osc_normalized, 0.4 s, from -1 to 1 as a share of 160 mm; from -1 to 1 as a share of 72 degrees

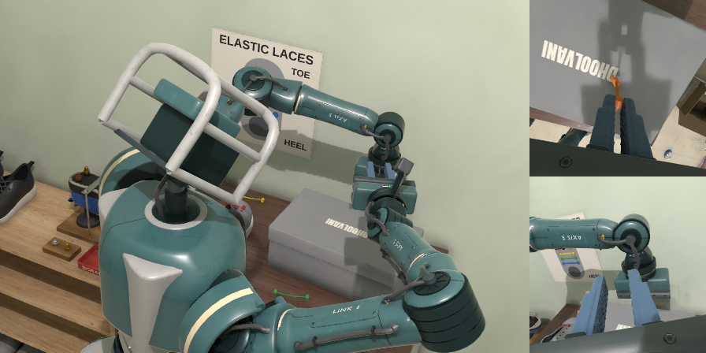R 455 18 398, 51 86 -5, 86 -51 0, 24. L 557 128 200, 0 0 -100, 67 -74 0, 8. Base. Camera -315 -885 1113, 42 73 -54, 89 -46 7

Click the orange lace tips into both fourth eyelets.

[0.000, 0.000, 0.000, 0.000, 0.000, 0.000, 0.57, -0.023, -0.079, 0.300, 0.008, -0.016, -0.220, 0.90, 0.000, 0.000, 0.000]
